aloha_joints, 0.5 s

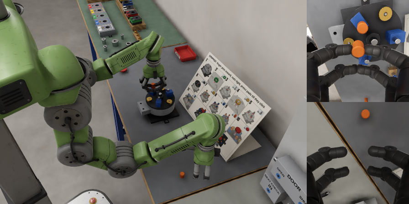R joints 30 -6 41 82 106 164 35, 425 -399 99, 0 0 -100, 76 65 0, 29, tips 18 -23 130, 18 23 131, -18 23 131, -18 -22 130. L joints -21 10 58 43 122 145 -68, 545 16 155, 0 1 -100, 85 -52 0, 13, tips 18 14 131, 18 -14 130, -18 -6 130, -18 5 130. Torso joints 798. Base. Camera -75 -721 1012, 46 55 -70, 76 -65 -1
[-0.374, 0.181, 1.009, 0.756, 2.124, 2.536, -1.186, 0.10, 0.018, 0.014, 0.131, 0.018, -0.014, 0.130, -0.018, -0.006, 0.130, -0.018, 0.005, 0.130, 0.529, -0.099, 0.720, 1.437, 1.850, 2.855, 0.614, 0.23, 0.018, -0.023, 0.130, 0.018, 0.023, 0.131, -0.018, 0.023, 0.131, -0.018, -0.022, 0.130, 0.798, 0.000, 0.000, 0.000]

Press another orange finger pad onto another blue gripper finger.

[-0.471, 0.260, 0.924, 0.755, 2.149, 2.513, -1.069, 0.00, 0.018, 0.009, 0.128, 0.018, -0.005, 0.126, -0.018, 0.002, 0.125, -0.018, -0.003, 0.126, 0.529, -0.100, 0.722, 1.437, 1.850, 2.856, 0.614, 0.23, 0.018, -0.023, 0.131, 0.018, 0.023, 0.131, -0.018, 0.023, 0.130, -0.018, -0.022, 0.131, 0.798, 0.000, 0.000, 0.000]
